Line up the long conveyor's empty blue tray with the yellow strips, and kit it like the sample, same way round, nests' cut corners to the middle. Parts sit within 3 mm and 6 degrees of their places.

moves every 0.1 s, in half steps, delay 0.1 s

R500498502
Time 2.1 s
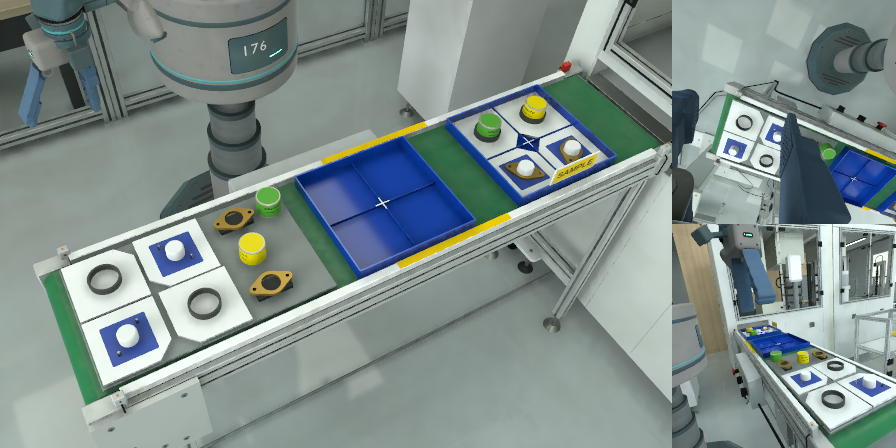C552 R403693462500600501579500561090e427555518

R502500502
R511506494498500500500
R524516479495502503500
R542528463489504506500
R560540451485504505500
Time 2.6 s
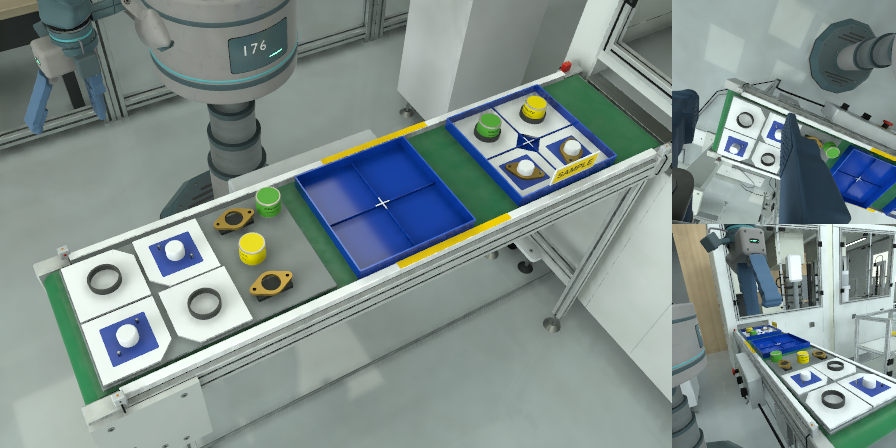C552 R408697457498600497580504559090e429557514

R580550443482504504500
R600556439478504502500
R622560439475504499500
R640562445472504493500
R654562455471504488500
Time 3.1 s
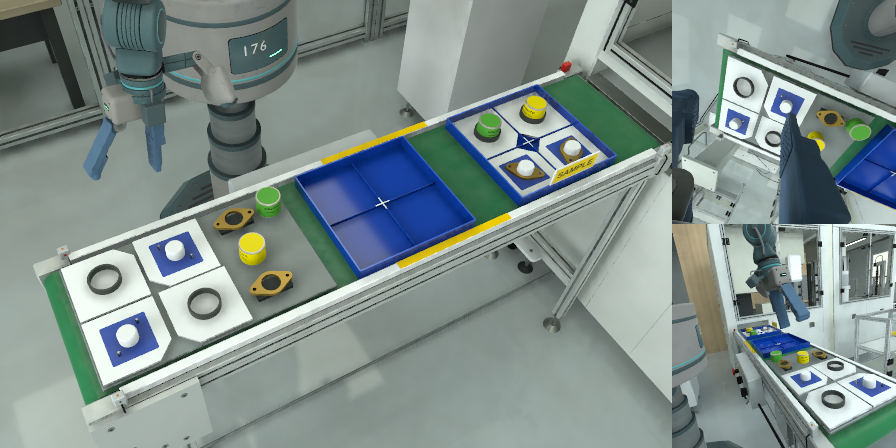C552 R436713441496598478583515554090e442566499

R665558469472502483500
R672552484473502479500
R676546501477502476500
R660540515480500473500
R639532523484498473500
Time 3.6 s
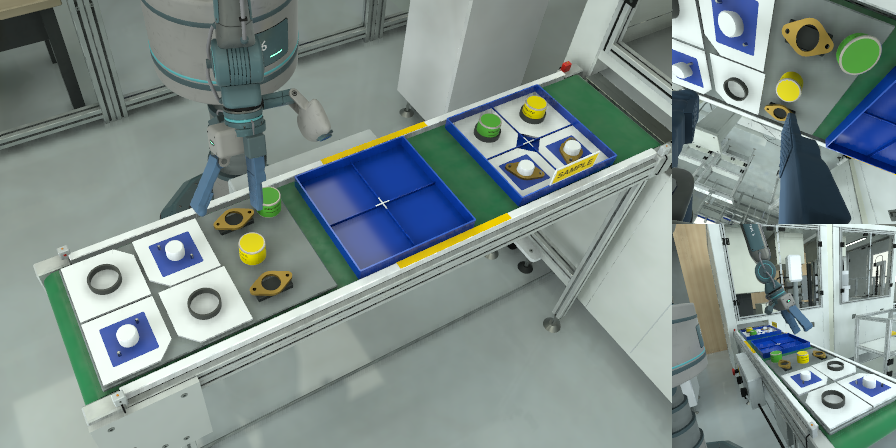C552 R480728437512590458587511549090e466578490

R618524529489498474500
R591518528492498479500
R564510522495498485500
R535504513498498490500
R512500508
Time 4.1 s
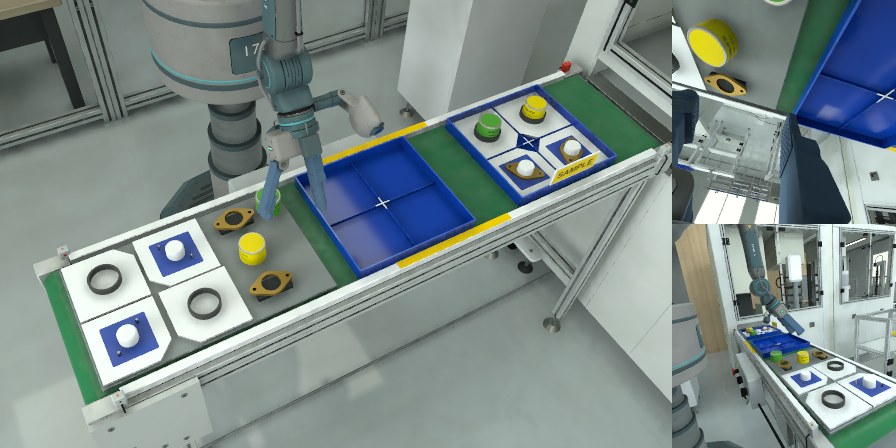C552 R501733443526585453587501549090e478584489

R501498504
hold
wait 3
R501496504
hold
hold
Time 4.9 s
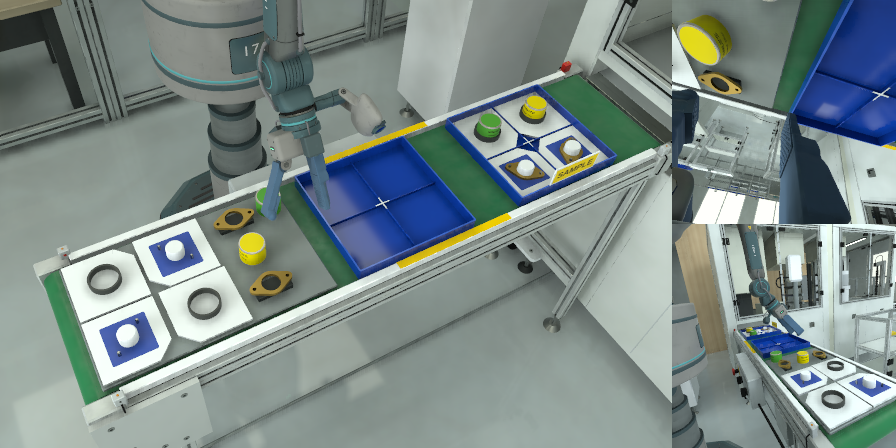C552 R502732443527584453587500550090e478584489

R498496502500500500481
R498502502
R499508504500502500460
R501516504498502498460
R501520504498500498471
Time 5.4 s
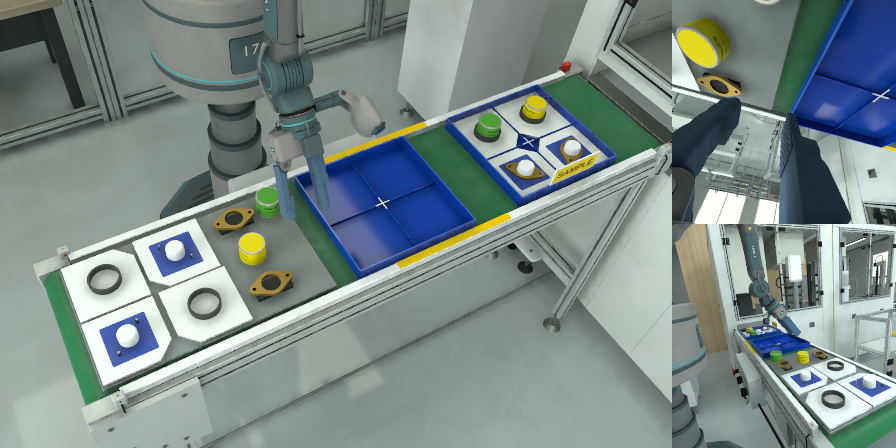C552 R501734443527584453587500549038e479586488

R499524504
R498522502
R498524502
R500524502
R500530502
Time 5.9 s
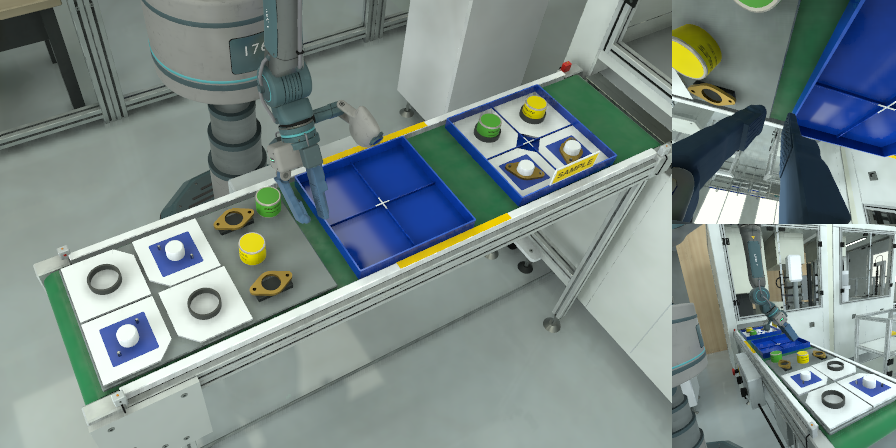C552 R501742444527584453587500549024e480593484

R500534502
R500542502
R500544502
R501538504
R501530504
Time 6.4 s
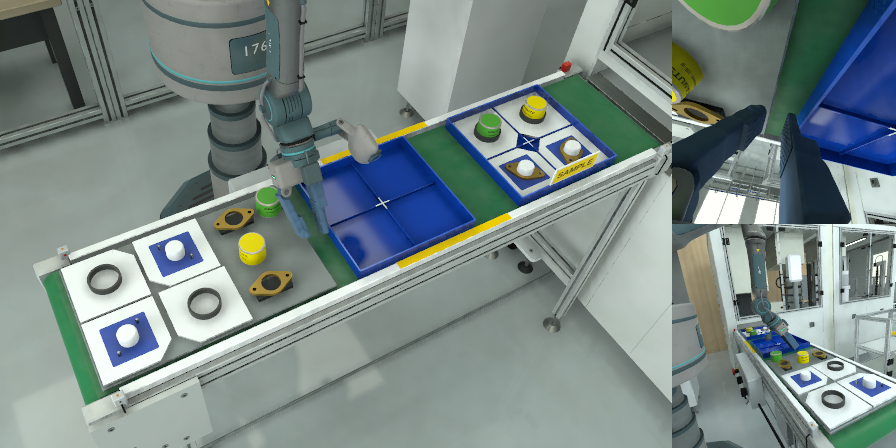C552 R501753444527584453587500549024e482604479

R505518505
R510506508
R519500514
R529498521
R542498528
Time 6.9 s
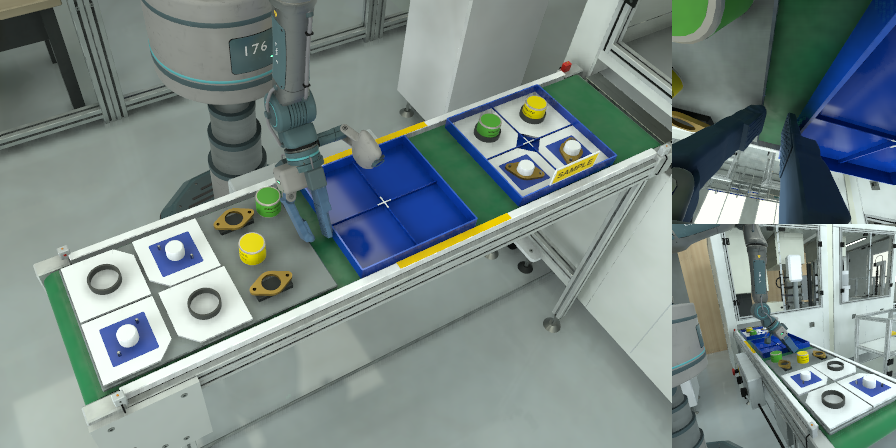C552 R505756446527584453587500549024e487607480

R547498531
R543498530
R533498524
R524498516500500500500
R512498510
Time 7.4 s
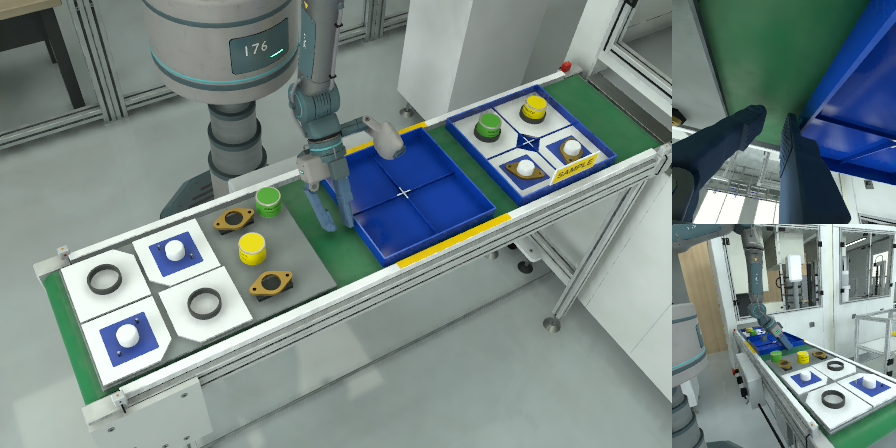C552 R515756452527584452587500549024e497607485

R505498505
hold
hold
R503498504
R505498505
R507498507
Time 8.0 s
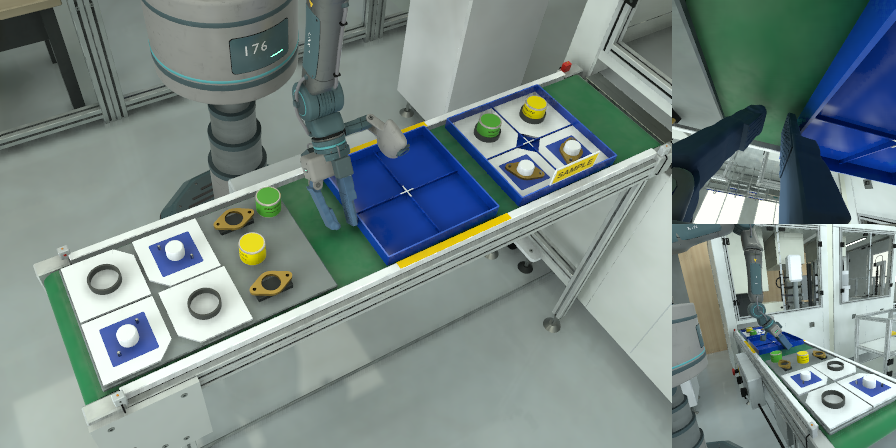C552 R516756453527584453587500549024e498607486

R510498508
R510498510500502500500
R510496510
R508496509
R505498505
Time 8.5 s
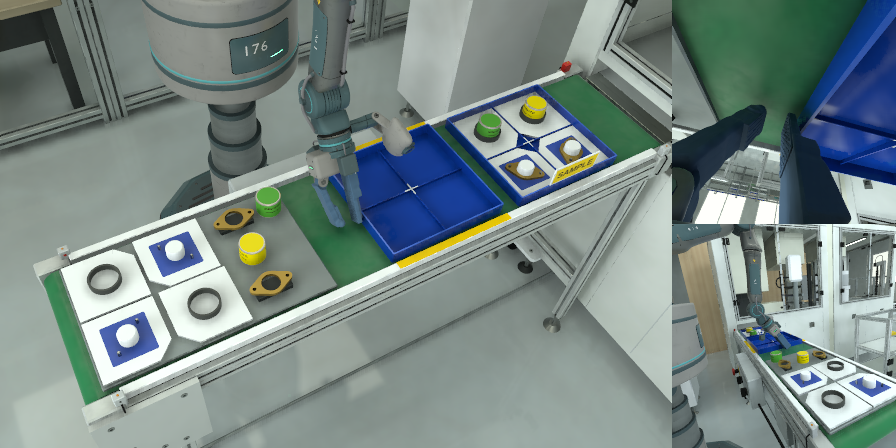C552 R518756455526584452588500548024e500606487

R503498504
hold
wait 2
R498494502
R498486500
R496472499
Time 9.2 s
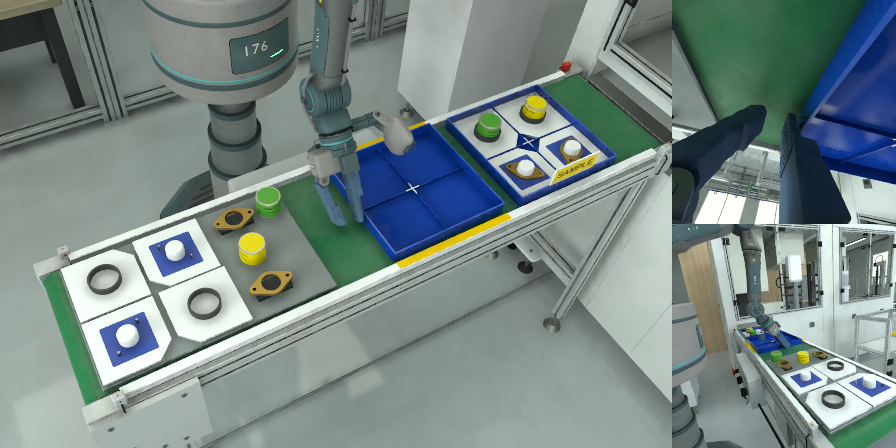C552 R519755455526584452588500548024e500605488

R494458499
R501448504
R512450508
R525464511500498500500
R529478514
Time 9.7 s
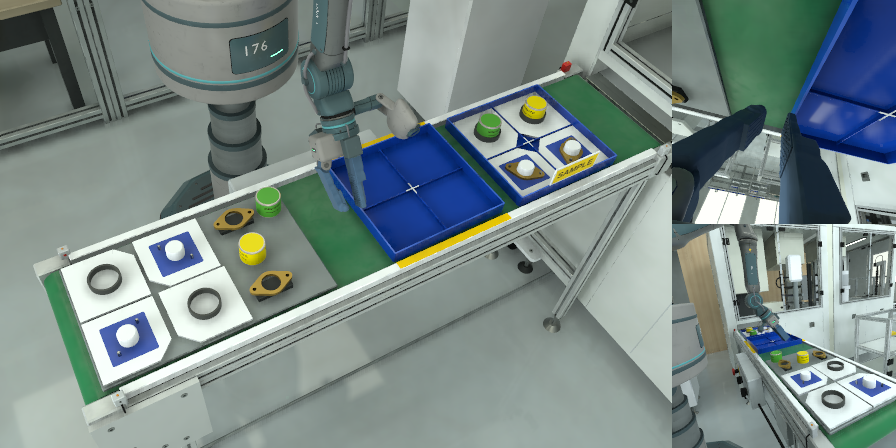C552 R521744456527584453587500549024e499595493

R525486511500498500500
R516492509
R507496505
R502498502
hold
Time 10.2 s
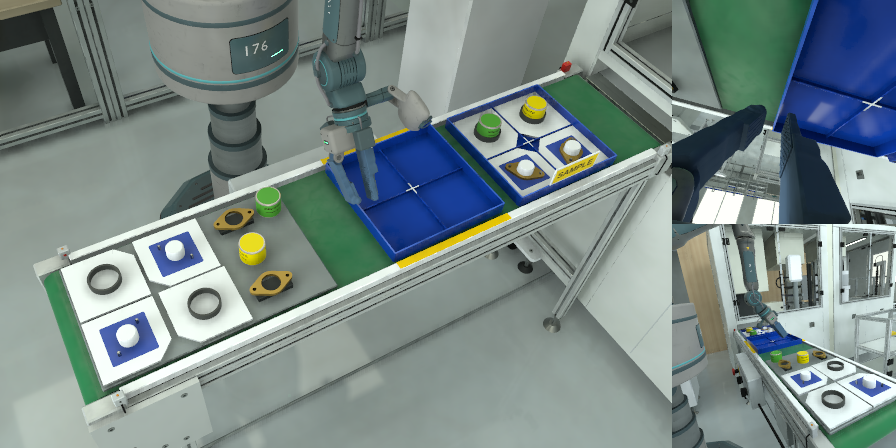C552 R525742457527584453587500549024e502593496

hold
R498504500
R498512500
R498524500498498500500
R498534502
R498536500
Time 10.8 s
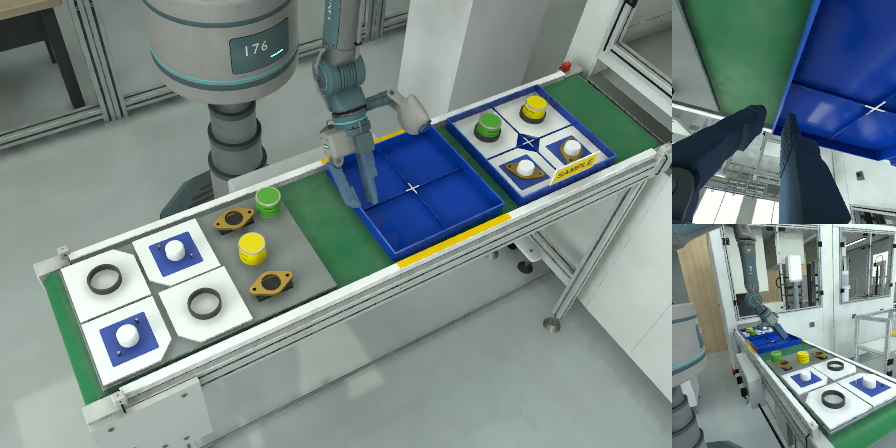C552 R525746457527584453587500550024e503599493

R498534500
R496524501
R496512499
R491504498
R489500496
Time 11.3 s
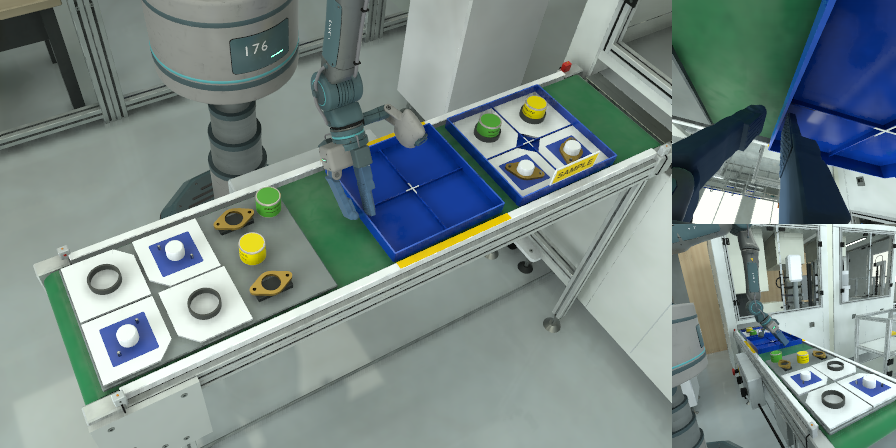C552 R524754457527584452587500550024e504605491

R489498496
R489498496
R489498496
R491498498500502500500
R496498499
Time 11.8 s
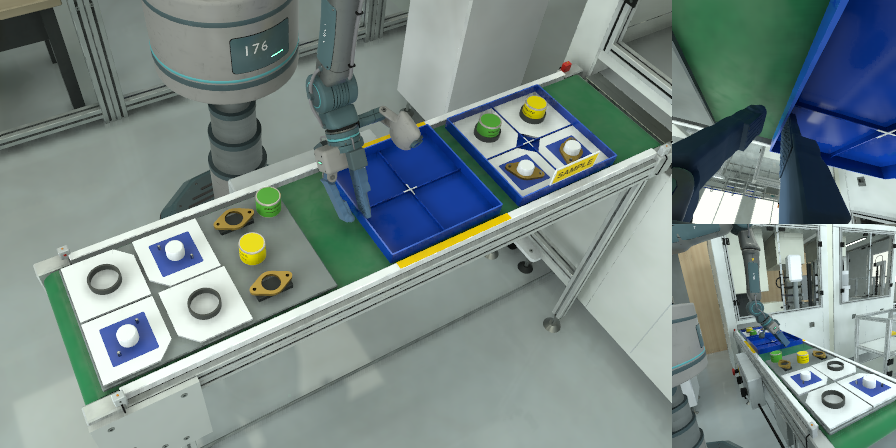C552 R522754456527584453587500550024e502605489

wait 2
R496498499
R493498497
R491498496
R489498496
R489498496
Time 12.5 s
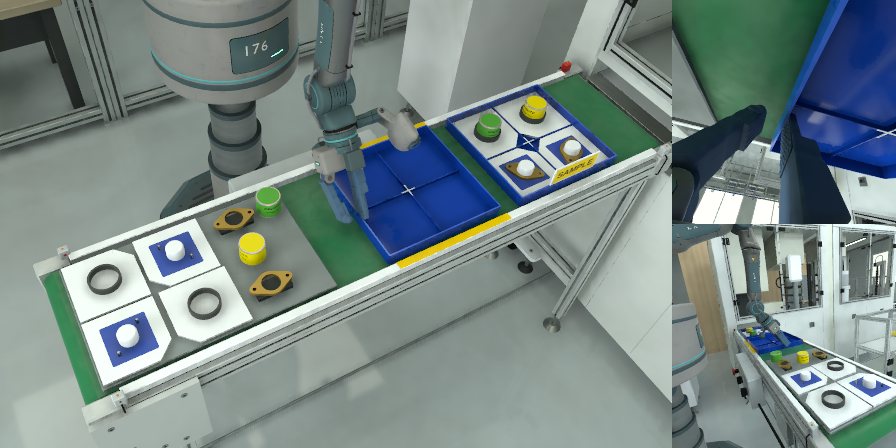C552 R521754455527584452587500550024e501604489

hold
R496498499
hold
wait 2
R500494502
R500488502
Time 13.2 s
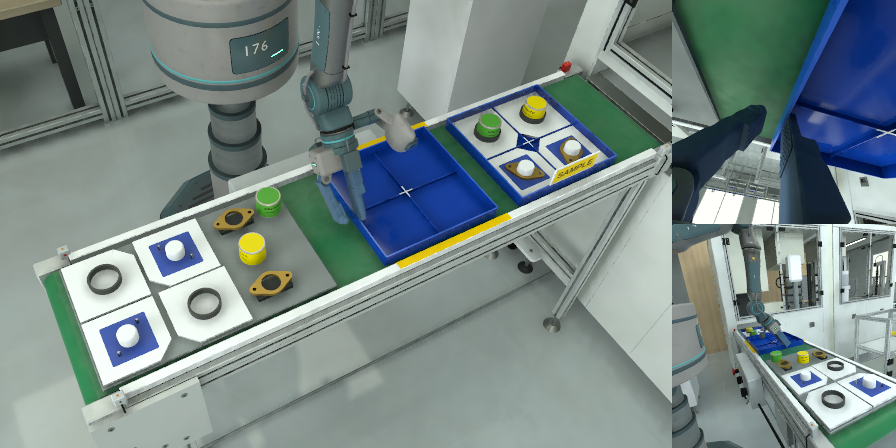C552 R520753454527584452587500549024e500604488

R503474504
R501462506
R491456506
R480458504
R470470502
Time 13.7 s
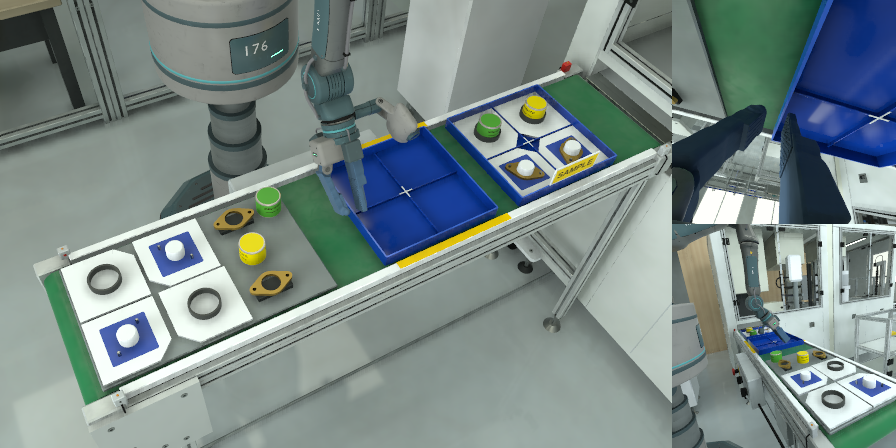C552 R519745455527584452587500549024e497595491

R464484503
R470492502
R482494502
R492496502
hold
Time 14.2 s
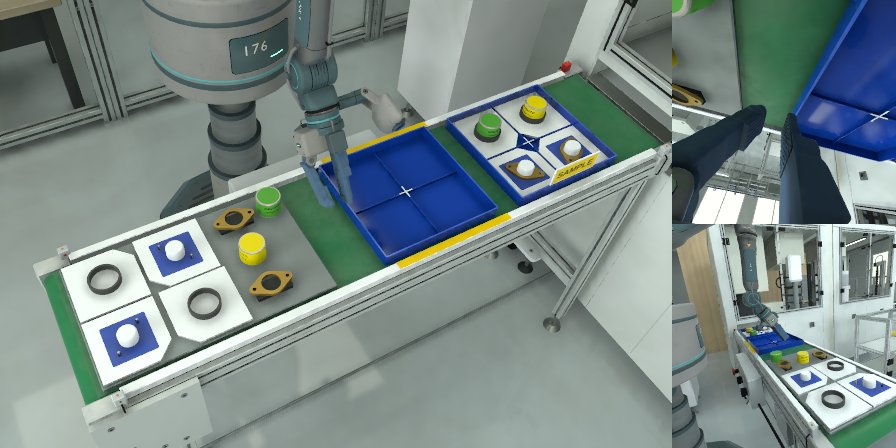C552 R512742455527584452587500550024e492593490

R498498502
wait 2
R500504502
R500514502
R498526500
R498538500500502500500
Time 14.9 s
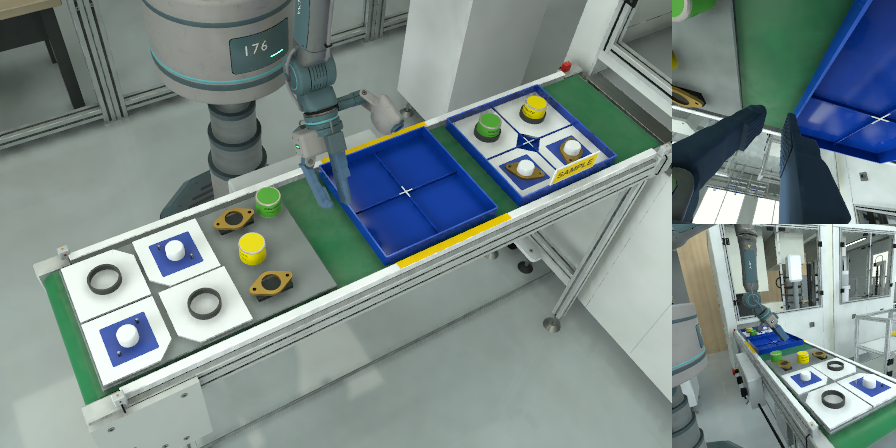C552 R512745455527584452587500549024e493597488

R500542502
R501540504500500500500
R503532504
R503522504
R507508505
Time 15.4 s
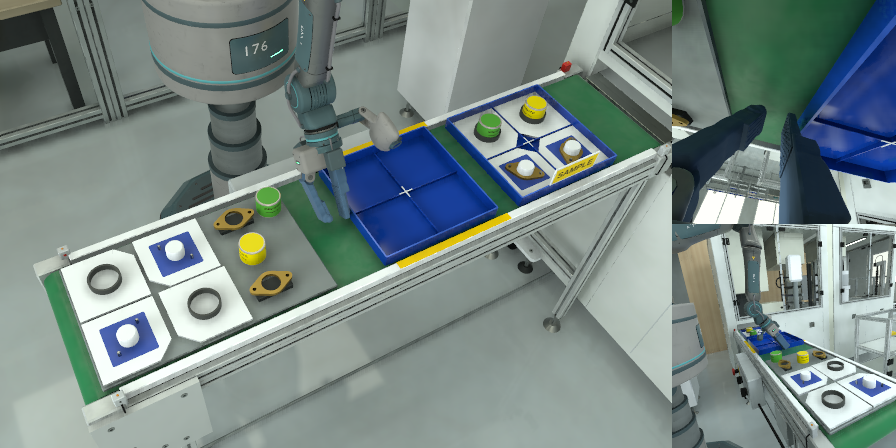C552 R512755456527584453587500549024e496606485

R507500507
R509498506
R510498508
R509498506
R507498505
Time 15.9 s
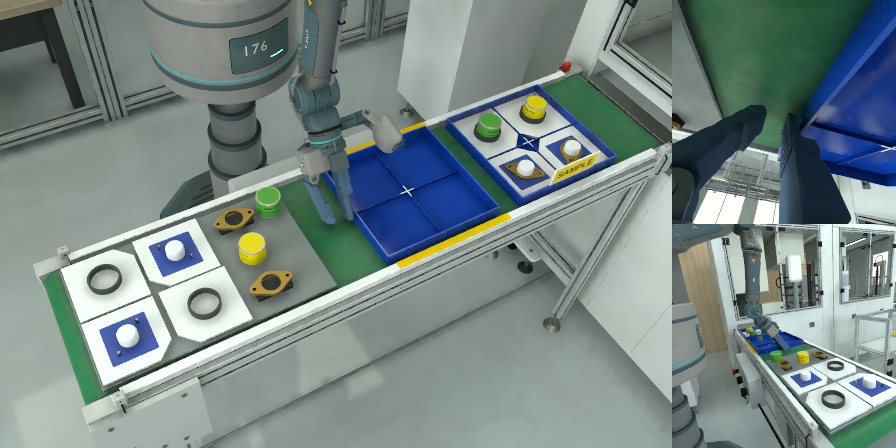C552 R514756457527584452587500549024e498607486

hold
hold
hold
R503498504
R505498505
R507498507
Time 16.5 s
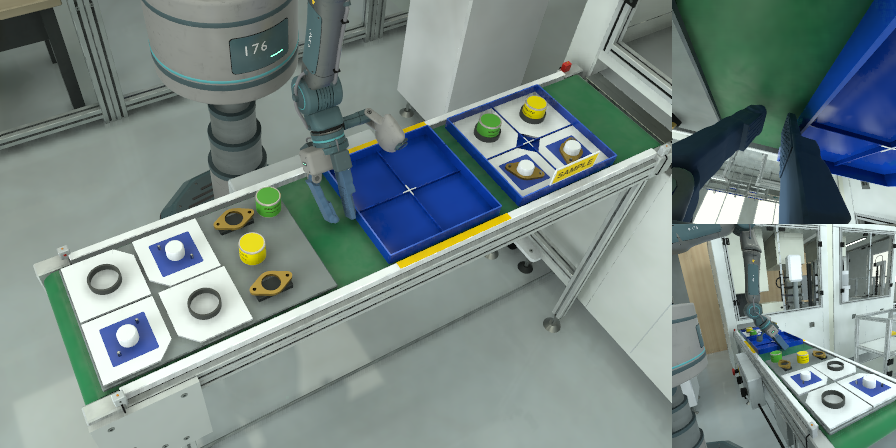C552 R515756457527584452587500549024e499607486

R509496506
R507496505
R505498503
R503498504
hold
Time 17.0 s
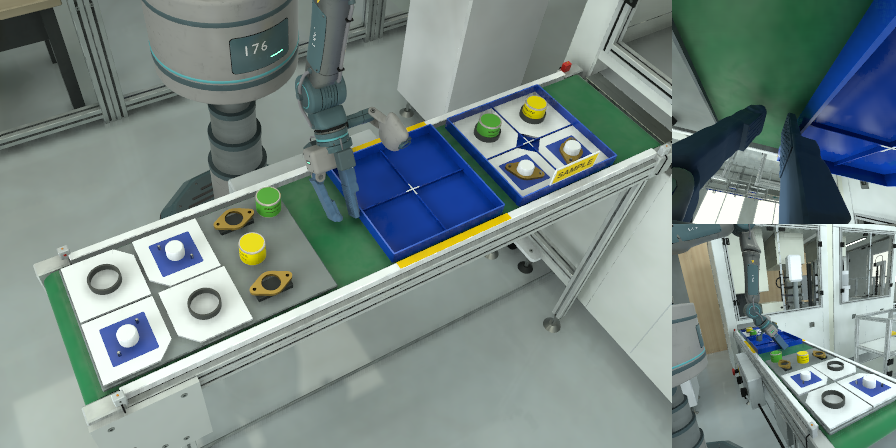C552 R517756458527584452587500549024e501607487

hold
hold
R498494502
R496486501500500500506
R494470499
R491458496500502500505
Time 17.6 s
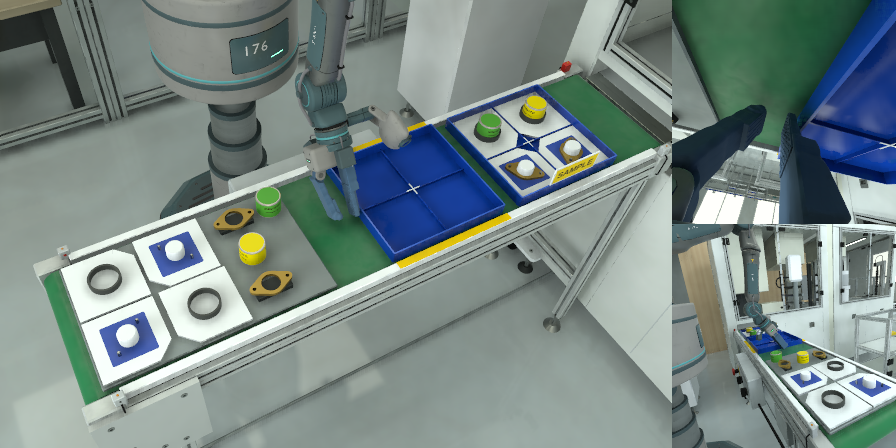C552 R516753458527584453587500549030e500604488

R483448487500504500500
R469444478500508500500
R452450463498516498500
R435460450500522498504
R425470440500526498500
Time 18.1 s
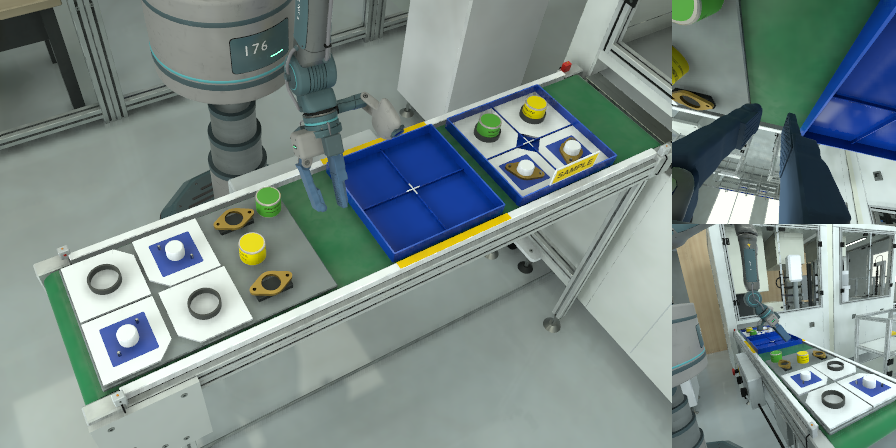C552 R506741450522583450592499539029e489592488

R419476435498528500506
R418486437498528500500
R418488435498528500500
R416490435498528500500
R416492435498528500504
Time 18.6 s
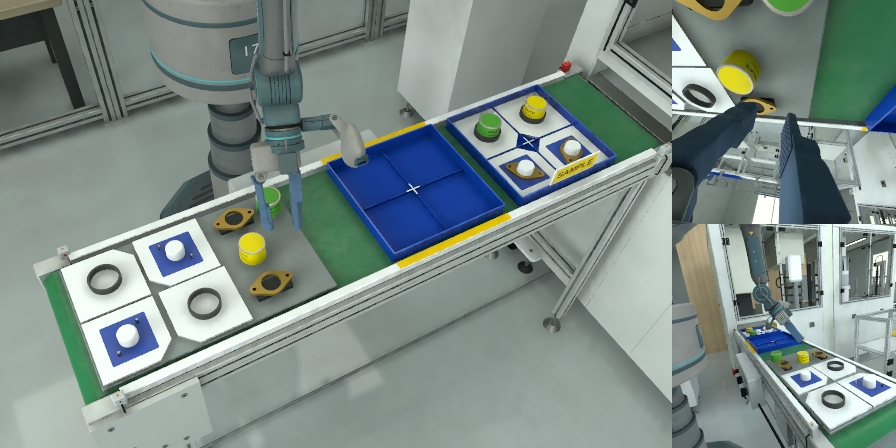C552 R484737431509583445599499514035e473590483

R416494435498528500500
R418494435496528501500
R418496437496530501500
R418498439498528500504
R418500437498528500500
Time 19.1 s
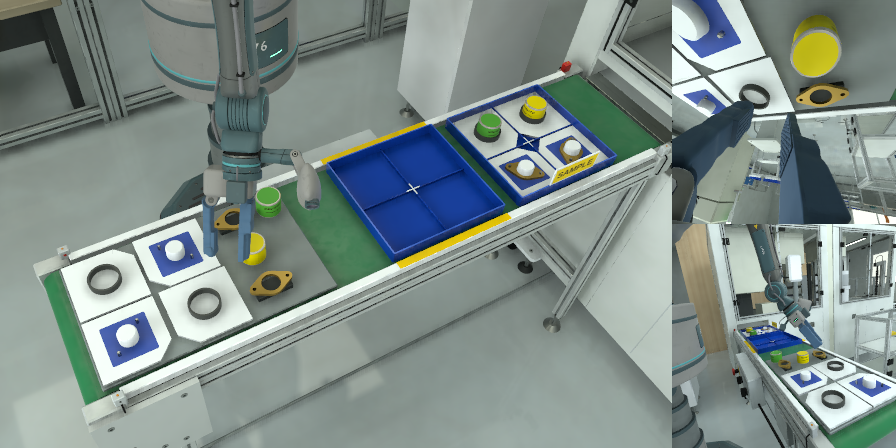C552 R462737413495582443599498488043e461593479

R418500435498528500500
R418500437498528500500
R418502439496528501504
R421504441496528501500
R425504444496528501500
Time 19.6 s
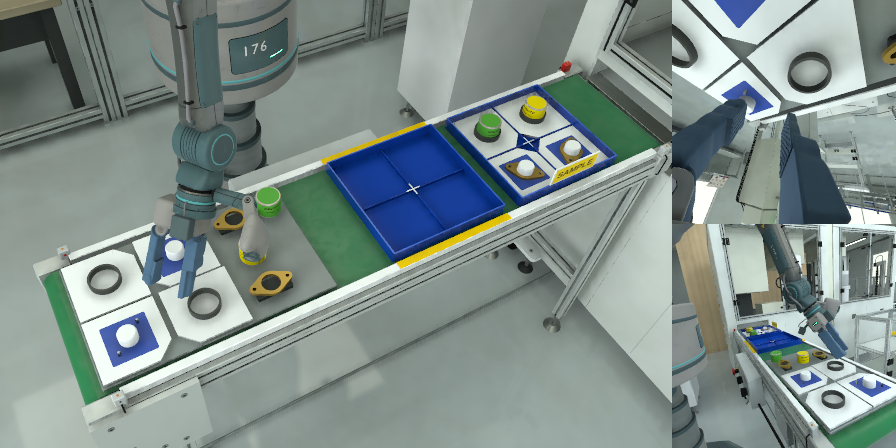C552 R439738395480581445593497462047e451601474

R435506450498528500500
R443508459498528500500
R452510467498526502500
R462510475496522503500
R476506484498516500500
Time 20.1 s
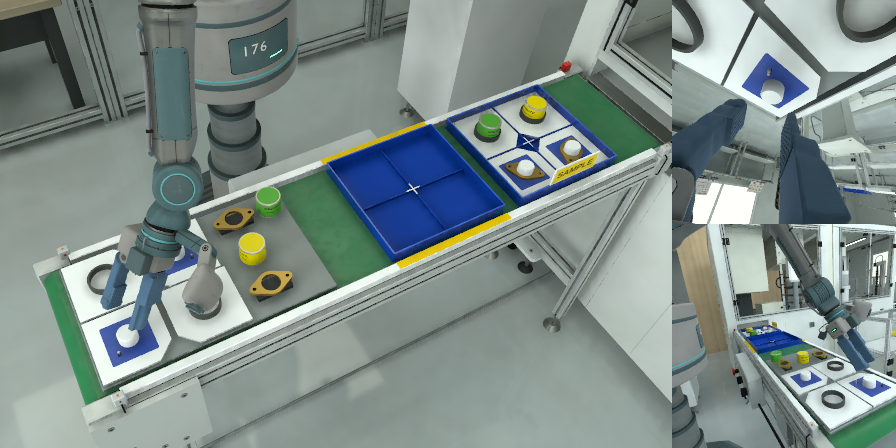C552 R425741383467581451580497441047e447611470

R486502493498510500500
R494500499
hold
hold
hold
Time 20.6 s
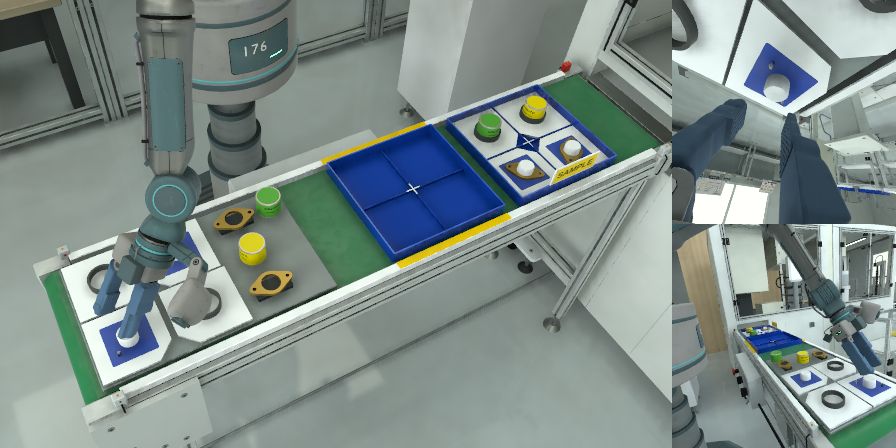C552 R423742382465580452578497437047e446613470

hold
R500504502
R500512502
R501522504
R499528504
R498530502
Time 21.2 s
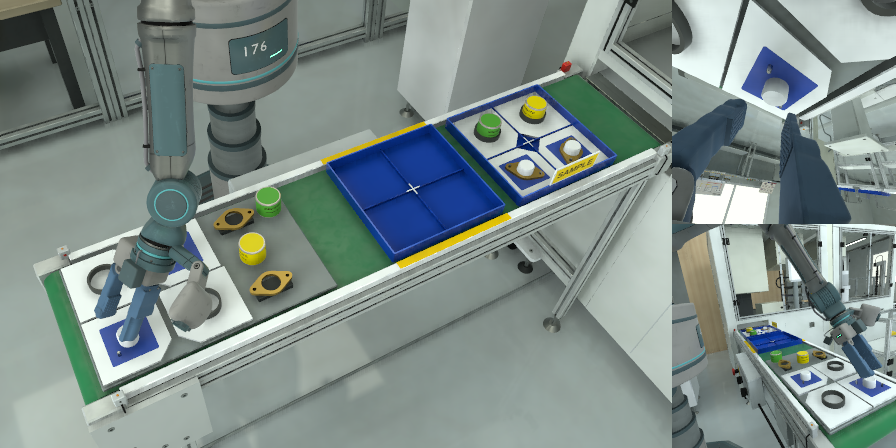C552 R423746382465580452578497437047e446617468

R500528502
R501520504
R501508504
R501502504
hold
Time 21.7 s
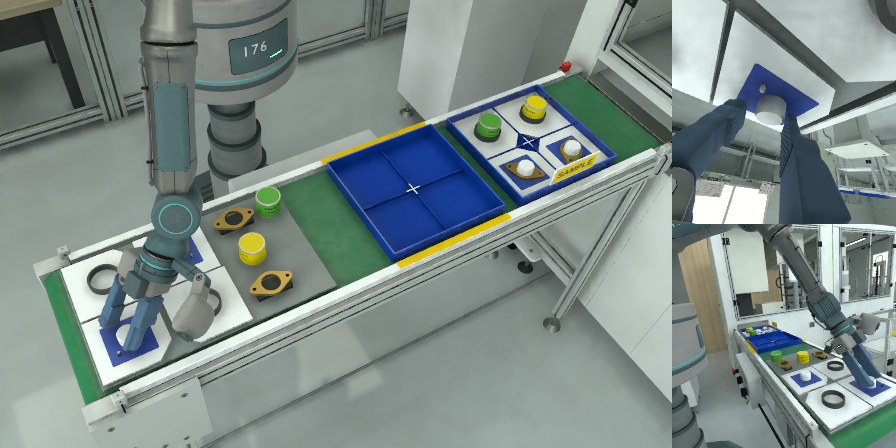C552 R422752382465580452578496437047e446622467

hold
R499496504500500502473
hold
hold
hold
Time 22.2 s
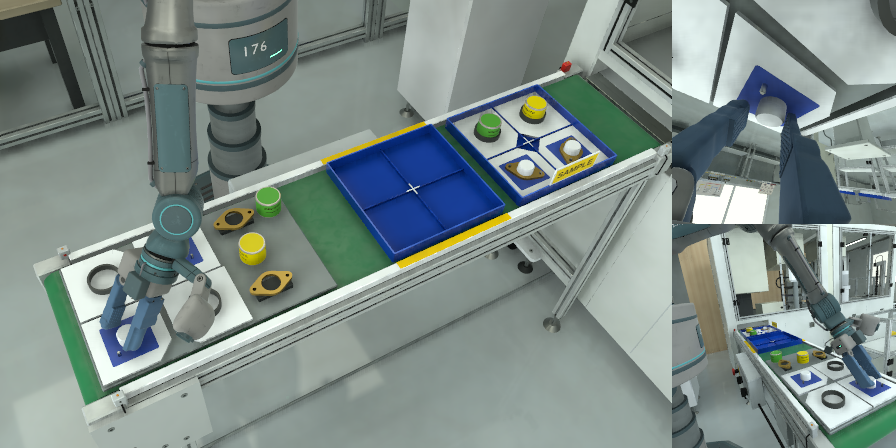C552 R422752382464580452578497437033e447622467

R501494504
R501482504
R500470502
R500462502
R501464504
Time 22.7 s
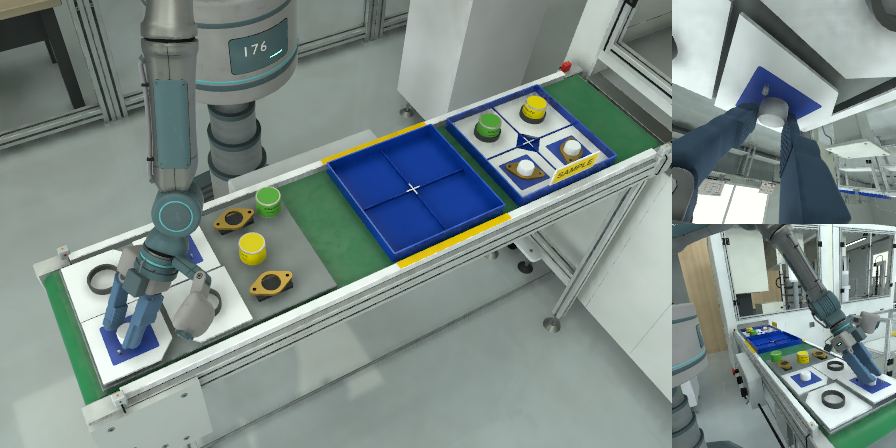C552 R423749381464580452578497437033e447618468

R501476504
R499490504
hold
hold
R512492510498498500500
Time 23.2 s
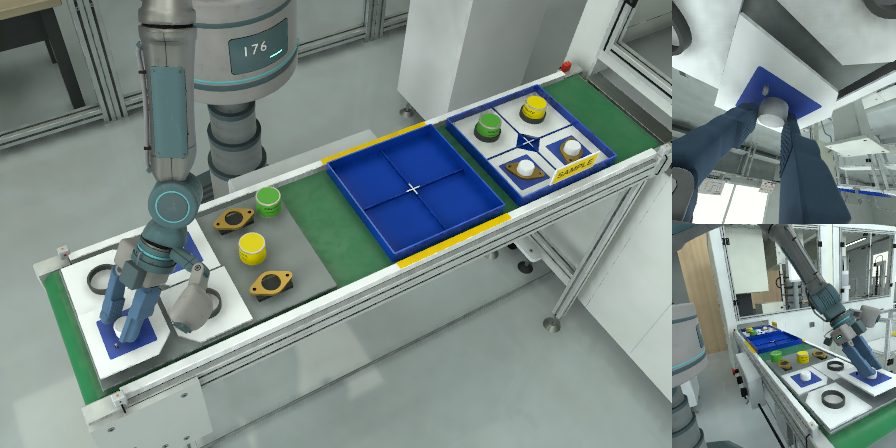C552 R422745382464580452578497437033e447616469

R528486517498492500500
R549476529500484500500
R568470541502478500500
R584470550500472500500
R593476555500470500500
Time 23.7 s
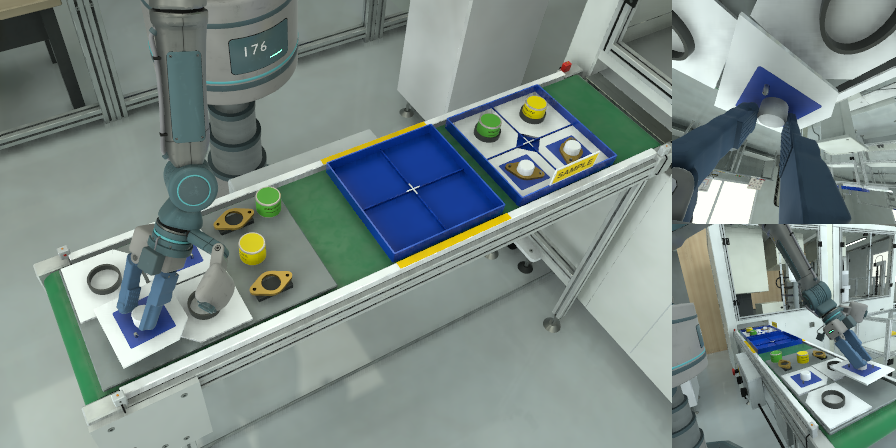C552 R435740388471580447586497449033e453605472

R595484556502470500500
R597488558502470500500
R597490558500468500500
R598492560500468500500
R597494558500468498500
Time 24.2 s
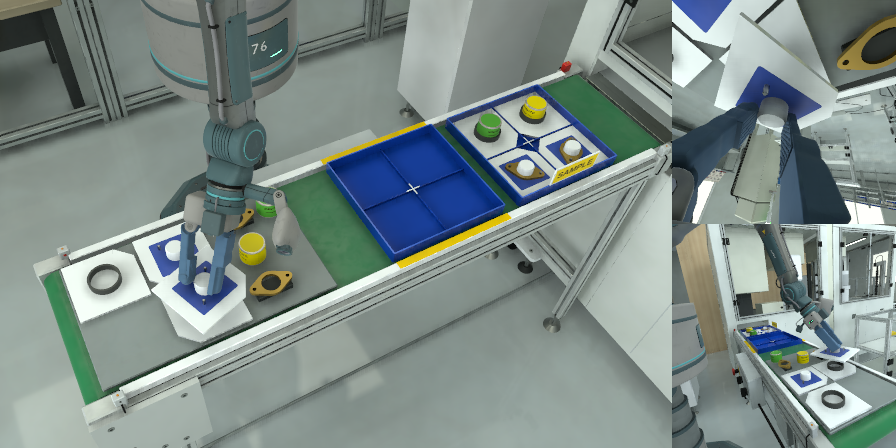C552 R461737403487580441597498476033e464596478

R599496557502468498500
R599496557502468500500
R598496560500468500500
R598496560500468500500
R597498558500468500500
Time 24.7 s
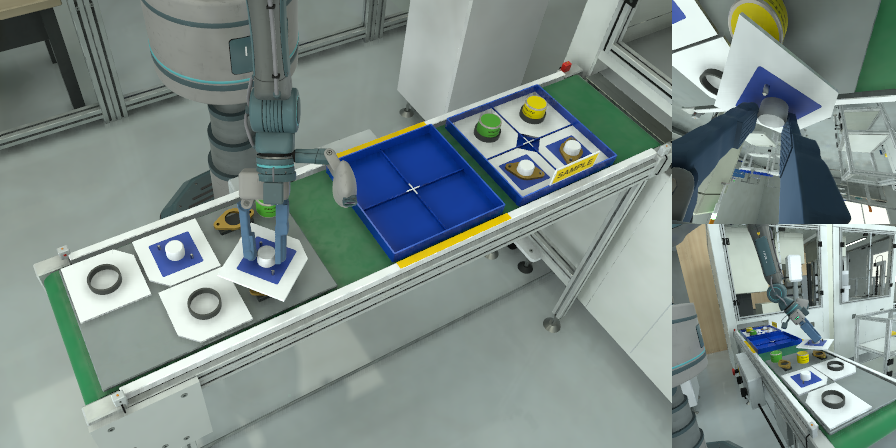C552 R487736419505580440600497505033e477593483

R597498558500468500500
R596500560500468498500
R595500558500468498500
R597502558500468500500
R597502558500468500500
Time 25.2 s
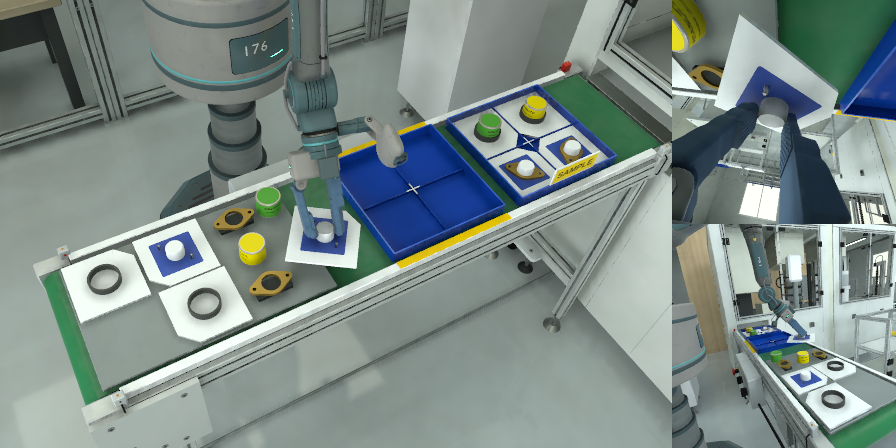C552 R513737434522580444594497534033e491592489

R595502558500468500500
R589504557500468500500
R582508553500466500500
R570514545502466498500
R557520538502468498500
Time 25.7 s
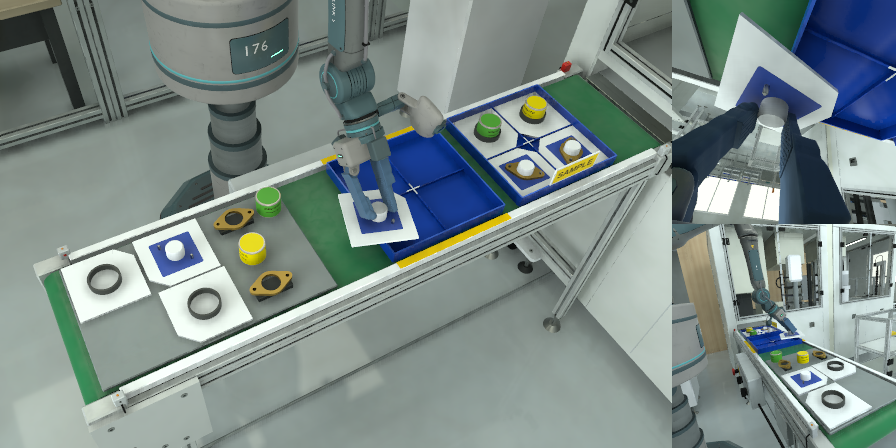C552 R537739450538580453580498560033e502594495

R545524532500472500500
R536522525500474500500
R524516518500480500500
R512508510500488498500
R505502505
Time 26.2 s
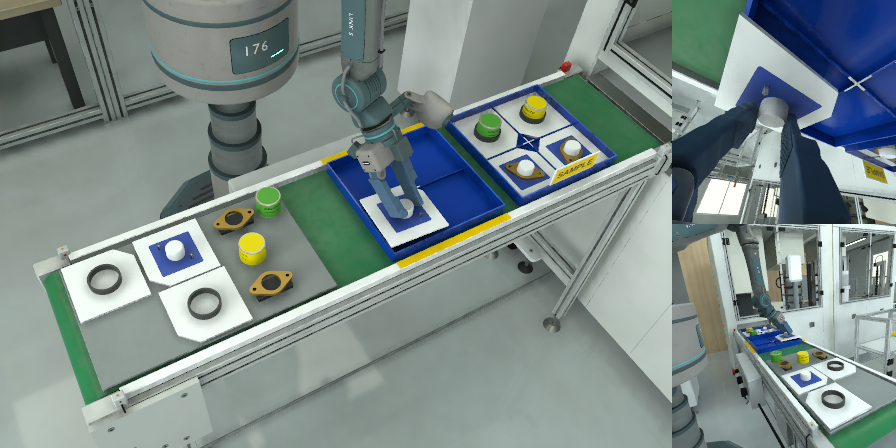C552 R547745456547580463564497577033e505600494

R500498502500498500500
hold
hold
hold
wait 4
R498502502
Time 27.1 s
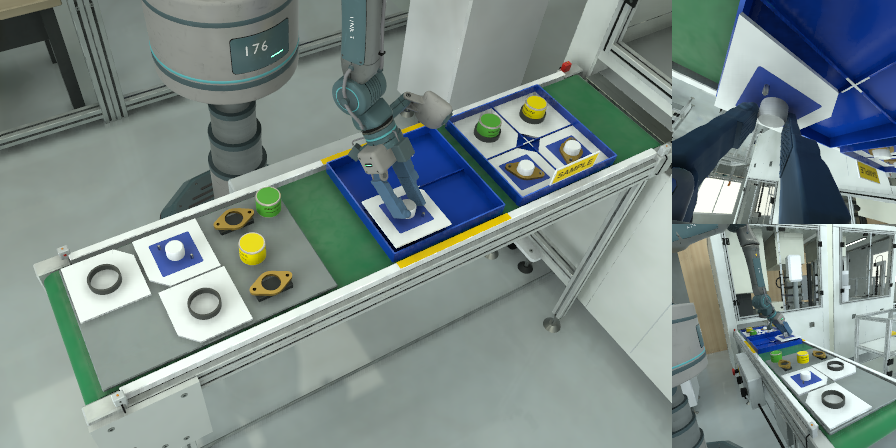C552 R548745457548580464563497578033e505600494

R498506502
R498512502
R498516502
R498520500
R498520500
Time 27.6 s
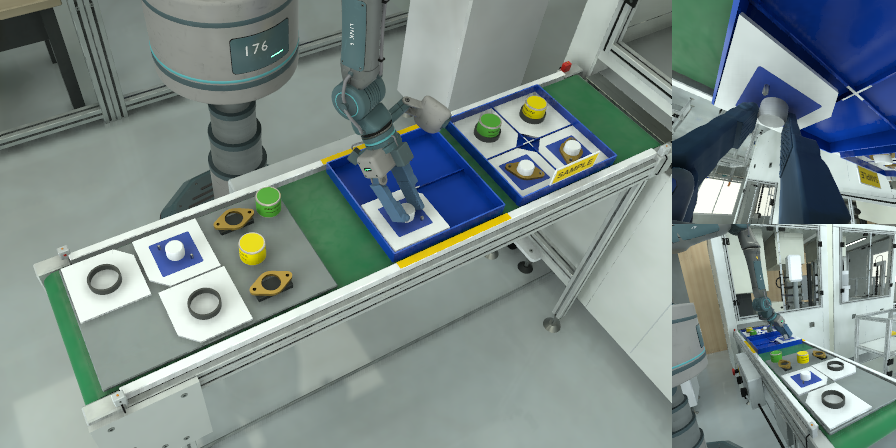C552 R548750457548580464563497578033e506604493

R498518500
R498514500
R498510502
R498504502
hold
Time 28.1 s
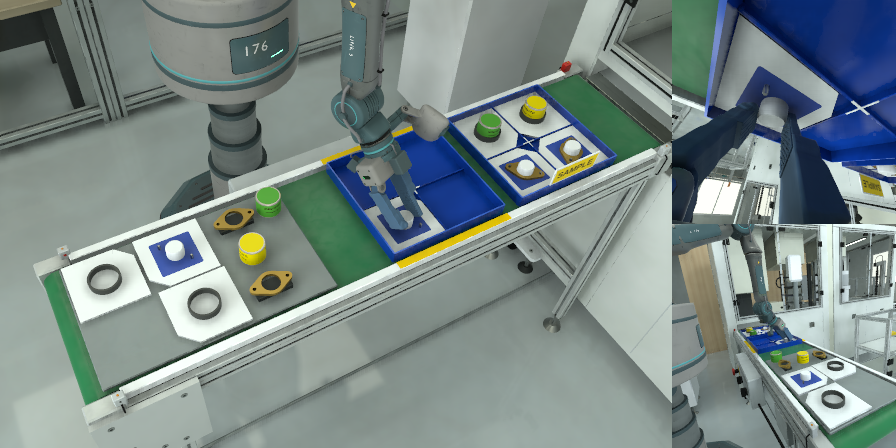C552 R548753457548580464563497578033e507608492

hold
R498500500500500500515
R498500502500500500509
hold
hold
hold
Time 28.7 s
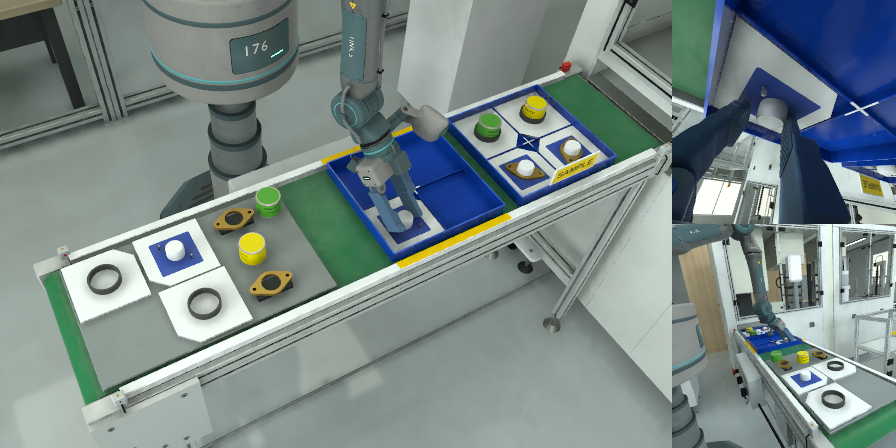C552 R548754457548580464563497578042e507608492

hold
R500492502
R500482502500500500503
R496466501500502500500
R489454496500506500506
R468448484500514500500
R449448468500522500503
